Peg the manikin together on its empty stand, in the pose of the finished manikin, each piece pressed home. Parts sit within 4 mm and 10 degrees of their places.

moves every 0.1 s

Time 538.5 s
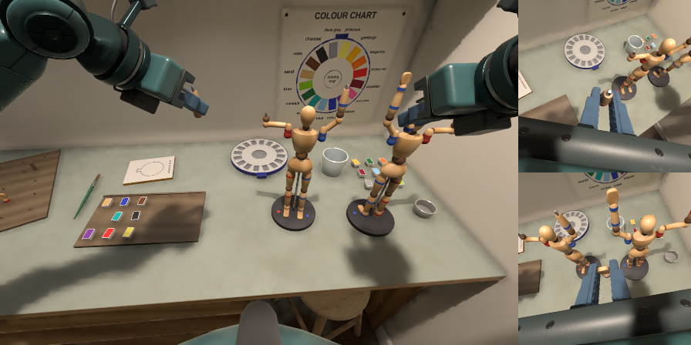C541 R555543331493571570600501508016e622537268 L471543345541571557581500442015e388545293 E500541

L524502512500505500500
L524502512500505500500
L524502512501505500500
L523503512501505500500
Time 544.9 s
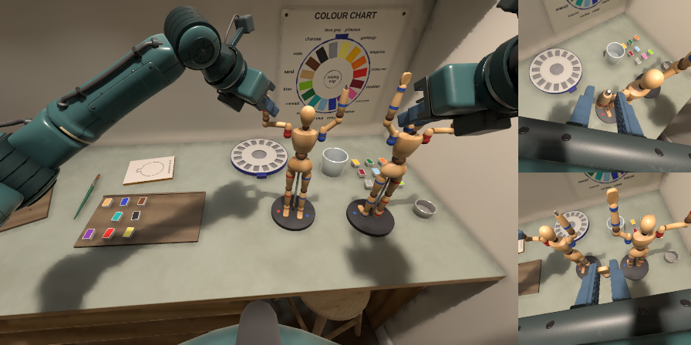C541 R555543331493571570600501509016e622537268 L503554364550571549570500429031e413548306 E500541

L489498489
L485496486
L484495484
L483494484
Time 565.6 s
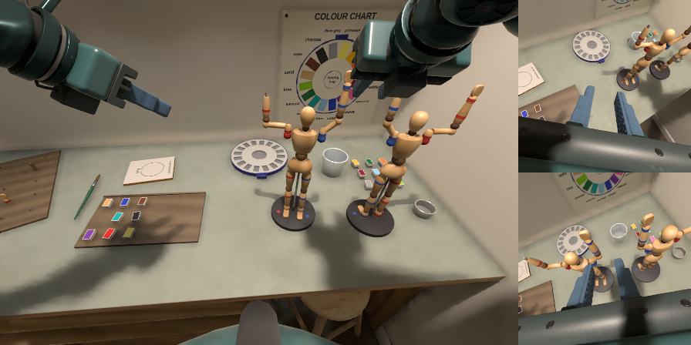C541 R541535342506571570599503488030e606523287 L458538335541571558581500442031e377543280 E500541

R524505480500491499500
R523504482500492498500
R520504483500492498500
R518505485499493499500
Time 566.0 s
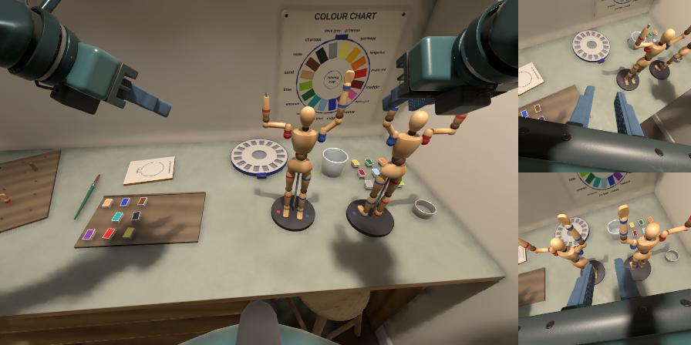C541 R551537333498571570600501502030e617528275 L458538335541571558581500442031e377543280 E500541

R517505487499494499500
R514504489500495499500
R508503493
R503501497500499500500
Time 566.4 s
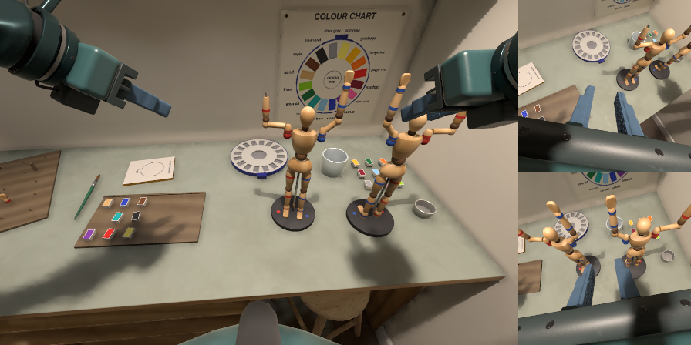C541 R556539329494571570600500508030e623530265 L458538335541571558581500442031e376543280 E500541

hold
hold
R496499504500502500500
R491498508500503500500
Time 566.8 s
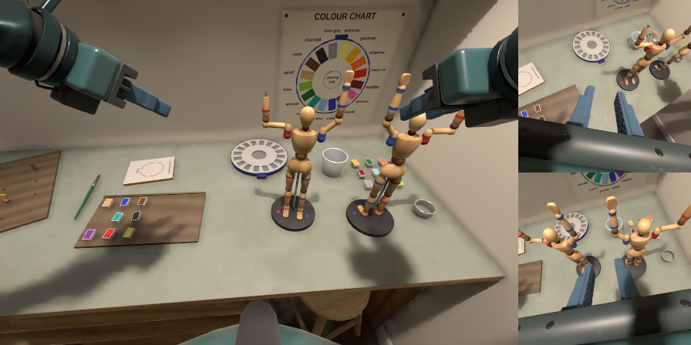C541 R555539330495571570600500507030e622530266 L458538335541571558581500442031e376543280 E500541

R488497511499504500500
R488496512500505500500
R487496512500505500500
R485497512500506500500
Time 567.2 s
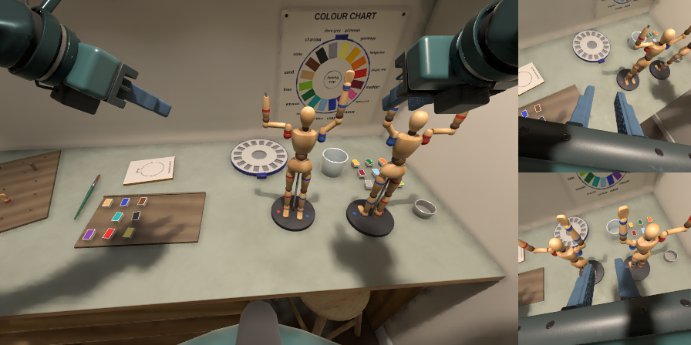C541 R550537335500572570600500500030e617528276 L458538335541571558581500442031e376543280 E500541

R483497514500506500500e480489523
R482495516500507500500
R482495516500507500500
R481496517500507500500
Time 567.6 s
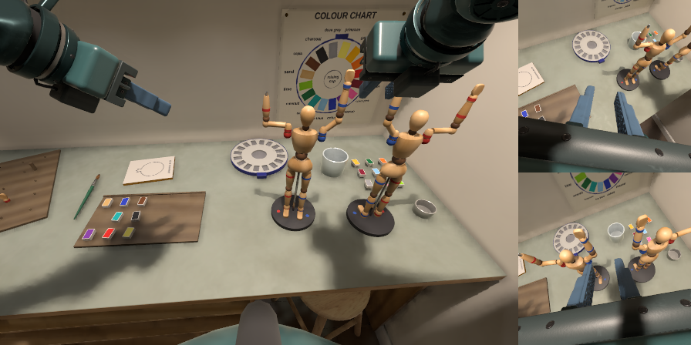C541 R542535341507572569599500490030e608523286 L458538335541571558581500442031e377542281 E500541

R482497518500507500500
R485497519501506500500
R490499520501504500500
R495502520500503500500
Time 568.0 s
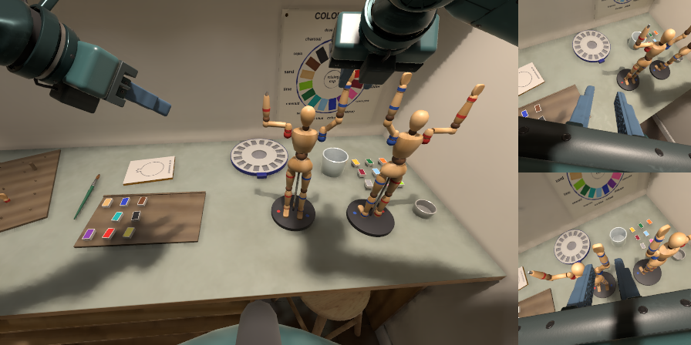C541 R537534350513572568598500482030e599521293 L458538335541571558581500442031e377542281 E500541

R499503519
R501503518
R502502516
R503502513
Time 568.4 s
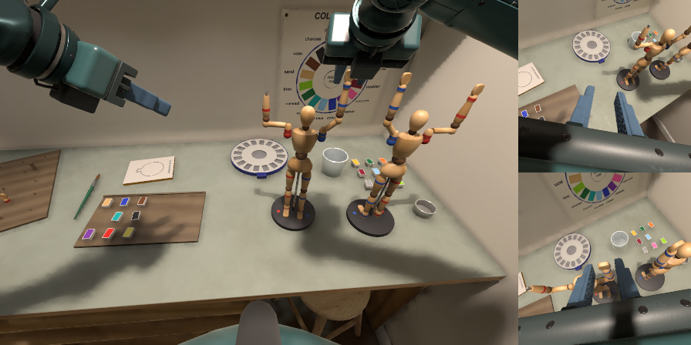C541 R537535356513572568598500481030e596522295 L458538335541571558581500442031e377542281 E500541

R502501508
hold
hold
hold
R500500500500500500470
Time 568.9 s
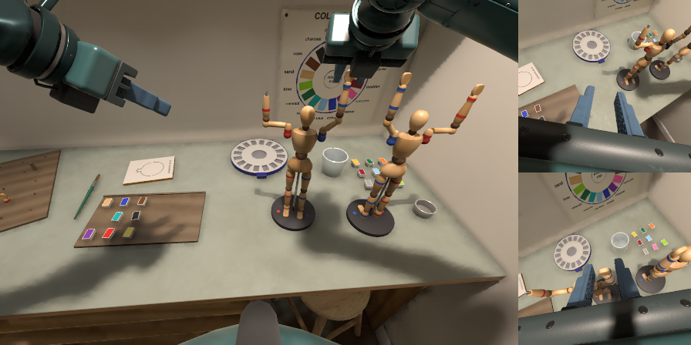C541 R538536358513572568598500481030e596522295 L458538335541571558581500442031e377542281 E500541

hold
hold
hold
hold
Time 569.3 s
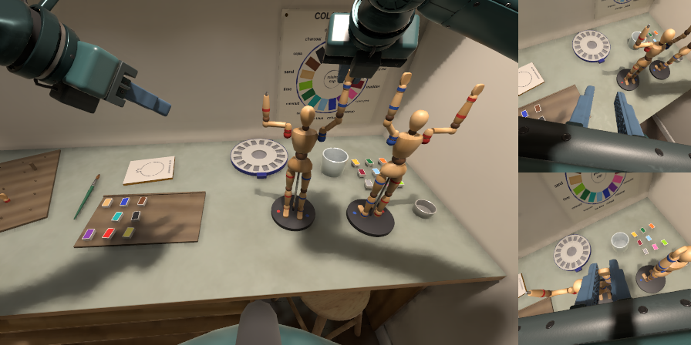C541 R538536358513572568598500481016e596522295 L458538335541571558581500442031e377542281 E500541

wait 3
R501498500
R501496500
R501494500
R500494500
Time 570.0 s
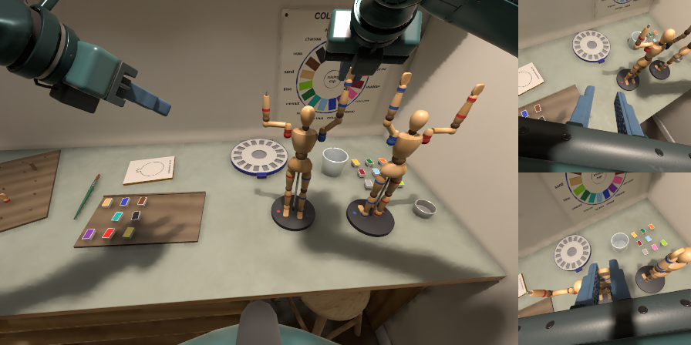C541 R538534358513572568598500481016e596522295 L458538335541571558581500442031e377542281 E500541

R500494500
R500495500
R500496500
hold
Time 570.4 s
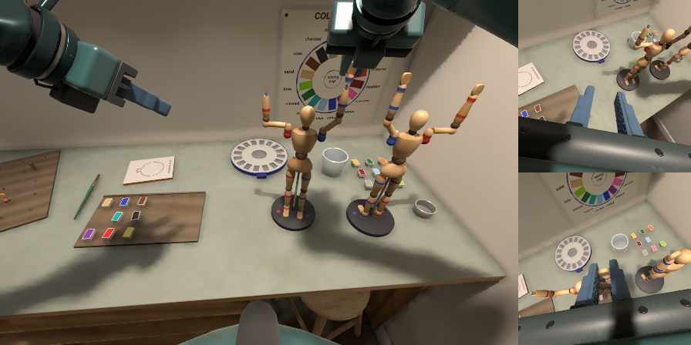C541 R538532358513572568598500481016e596521295 L458538335541571558581500442031e377542281 E500541

R499499500
hold
hold
R500502500
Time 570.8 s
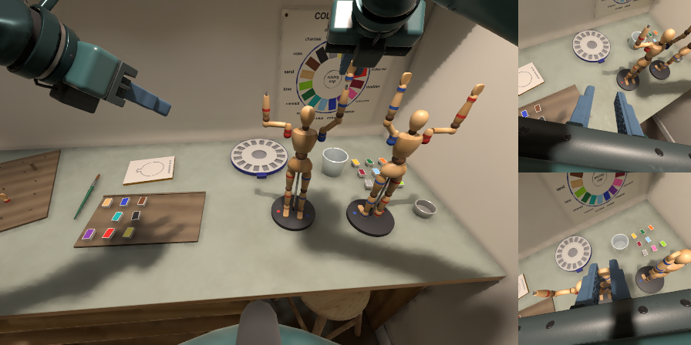C541 R538532358513572568598500481016e595521295 L458538335541571558581500442031e377542281 E500541

hold
hold
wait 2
R499501500
R499502500
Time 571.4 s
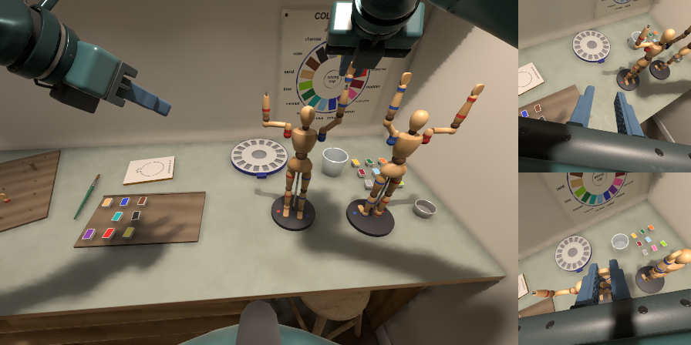C541 R538532358513572568598500481016e595521295 L458538335541571558581500442031e377542281 E500541

R500503500
hold
R501502501
R500503501
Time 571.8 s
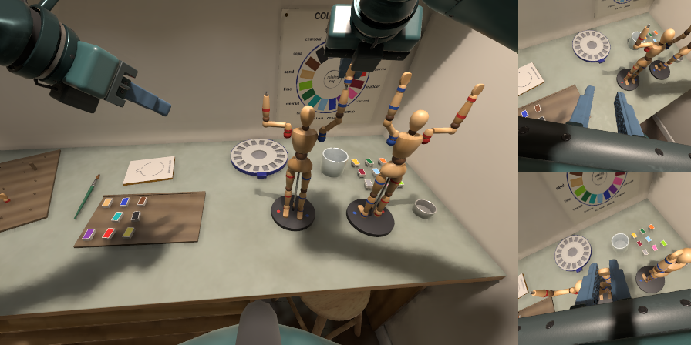C541 R538533358513572568598500481016e596522295 L458538335541571558581500442031e377542281 E500541

R500504500
R500503500
R500503500
R500503500e502498498
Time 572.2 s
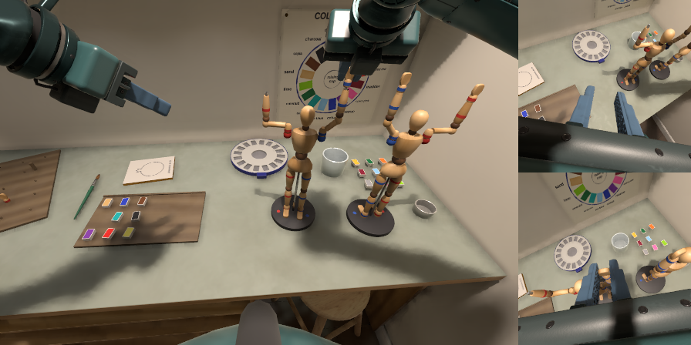C541 R538535358513572568598500481016e596522296 L458538335541571558581500442031e377542281 E500541

R500503500
R501503500
R501503500
R500503500
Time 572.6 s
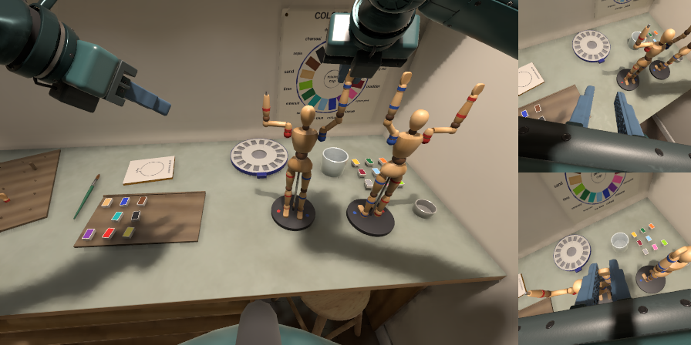C541 R538536358513572568598500481016e596522295 L458538335541571558581500442031e377542281 E500541

R500504500
R500505501500500500500
R499506501
hold
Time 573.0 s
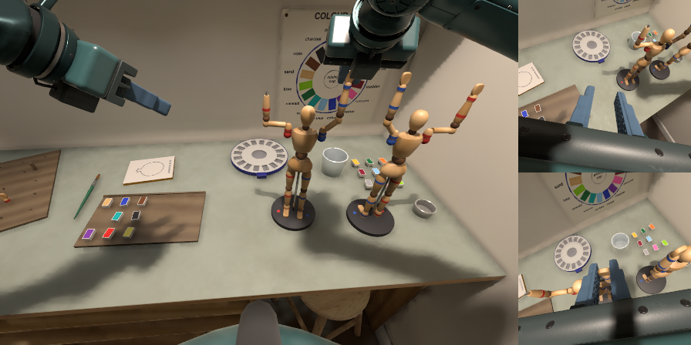C541 R538536358513571569598501481016e597522295 L458538335541571558581500442031e377542281 E500541

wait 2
R499505501
R499504501
R499503501
R499501500
hold
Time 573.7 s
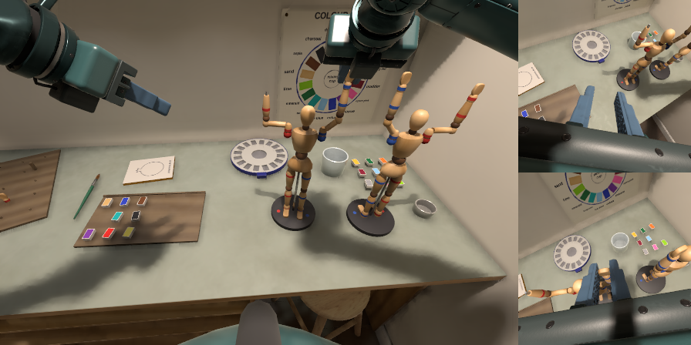C541 R538536358513572569598500481016e596522295 L458538335541571558581500442031e377542281 E500541

R499500500
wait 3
R499500500500500500515
hold
hold
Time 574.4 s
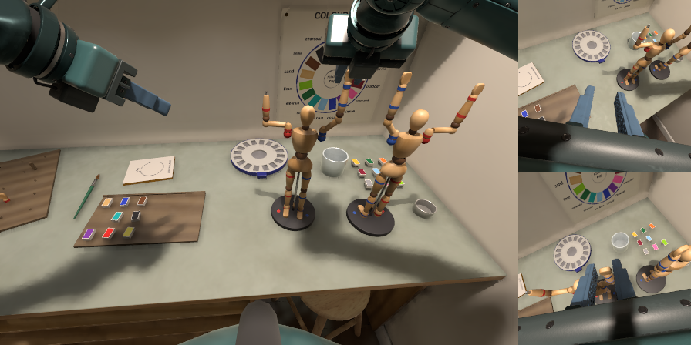C541 R537536358513572568598500481028e596522295 L458538335541571558581500442031e377542281 E500541

hold
hold
hold
R500499493
R499498484
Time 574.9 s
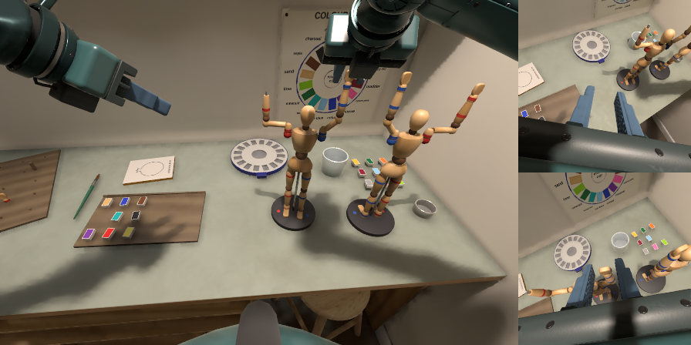C541 R537536357513572568598500481031e596522295 L458538335541571558581500442031e377542281 E500541

R498497478
R498498476500499500500
R504499476500497500500
R512500476500495500500
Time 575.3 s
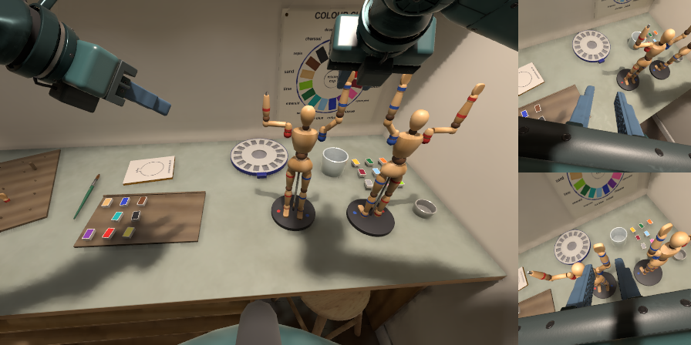C541 R537535348512571569599500483031e599521293 L458538335541571558581500442031e377542281 E500541

R520502477499493500500
R525504479499491500500
R526505481500490500500
R524504482500491500500e530509466
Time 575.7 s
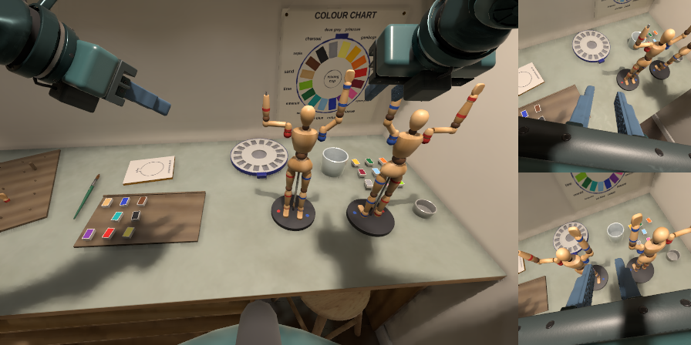C541 R547536338503571570600500495031e612526282 L458538335541571558581500442031e377542281 E500541

R521503483500492500500e526507467
R519504484500493500500
R517506485499494500500
R514506488499495500500
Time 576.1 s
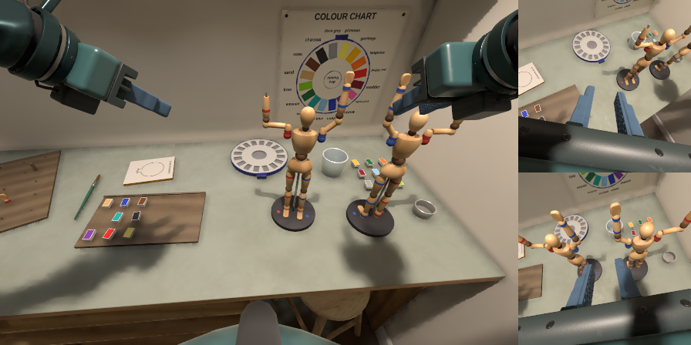C541 R555538331496572570600500506031e621530268 L458538335541571558581500442031e376543280 E500541

R508504493500497500500
hold
R500500500
hold
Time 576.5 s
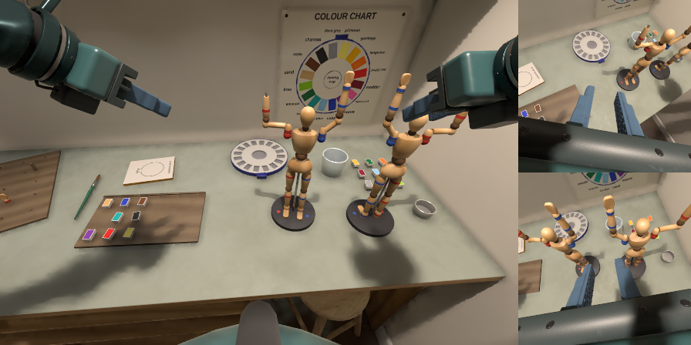C541 R557539330494571570600500508031e623531264 L458538335541571558581500442031e377543280 E500541

hold
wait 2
B500502500
B500505500
B501508501
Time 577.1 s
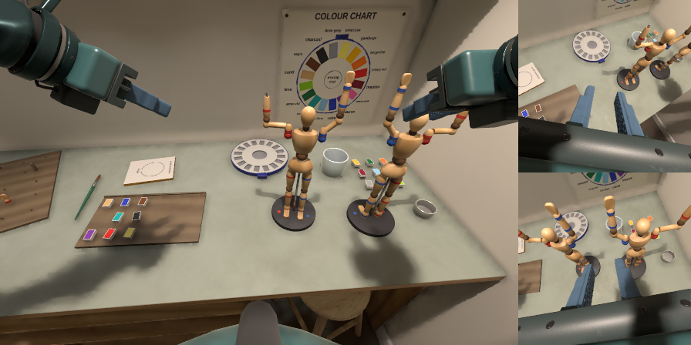C541 R557539330494572570600501508031e623531264 L458538335541571558581500442031e376543280 E500541

B501510501
B501513501
B500515501
B501517502
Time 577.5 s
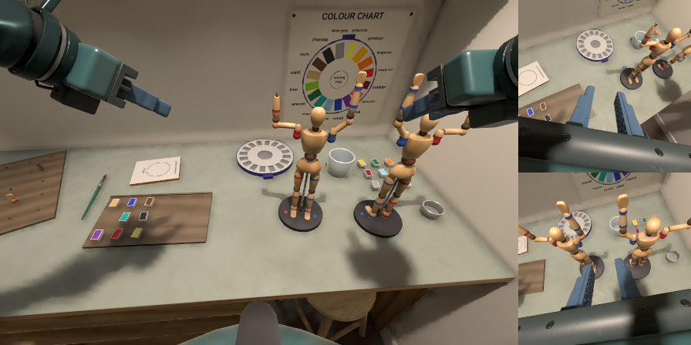C541 R557539330494572570600501508031e623531264 L458538335541571558581500442031e376543280 E500541

B501519502
B501522502
B501524502
B502526502
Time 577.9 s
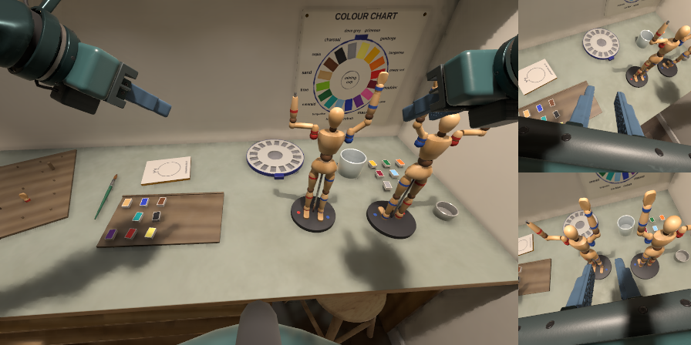C541 R557539330494571570600501508031e623531264 L458538335541571558581500442031e376543280 E500541

B502528502
B502530503
B501532503
B501534503
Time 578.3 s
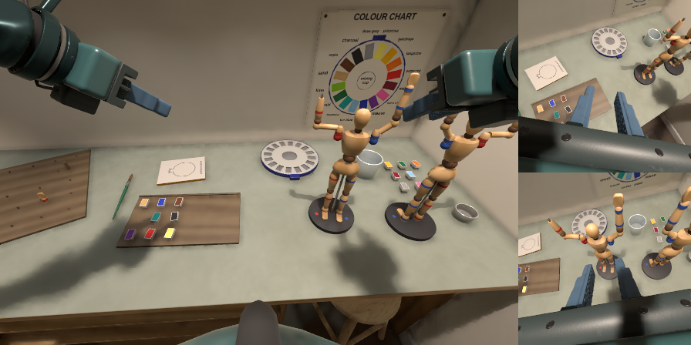C541 R557539330494572570600500508031e623531264 L458538335541571558581500442031e376543280 E500541

B502535503
B502536503
B502537503
B502538503
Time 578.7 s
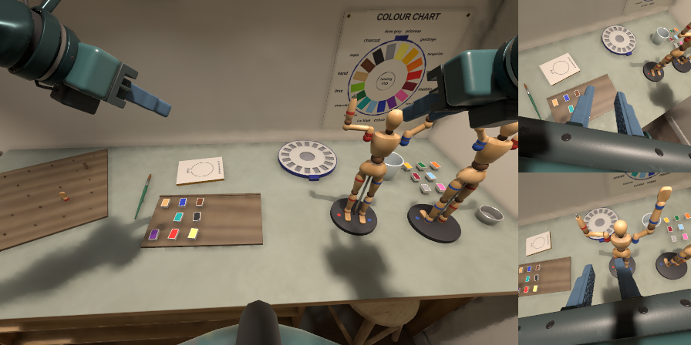C541 R557539330494572570600501508031e623531264 L458538335541571558581500442031e376543280 E500541

B502539504
B502540504
B502541504
B503542503
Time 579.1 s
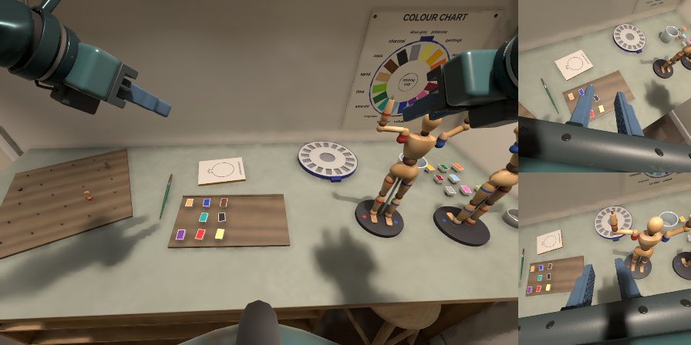C541 R557539330494571570600500508031e623531264 L458538335541571558581500442031e376543280 E500541

B503542503
B502541504
B502541504
B502541504
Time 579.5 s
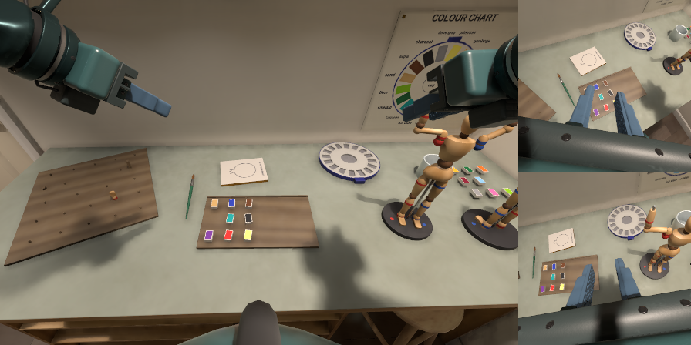C541 R557539330494572570600500508031e621531264 L458538335541571558581500442031e374543280 E500541

B502541503
B502540504
B502540503
B502539503
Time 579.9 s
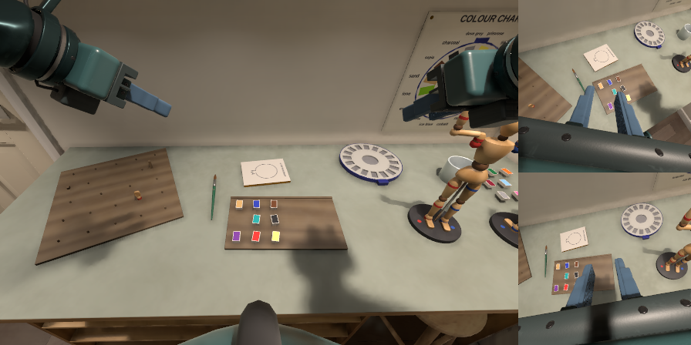C541 R557539330494571570600500508031e623531264 L458538335541571558581500442031e376543280 E500541

B502538503
B502537504
B502536503
B502534503
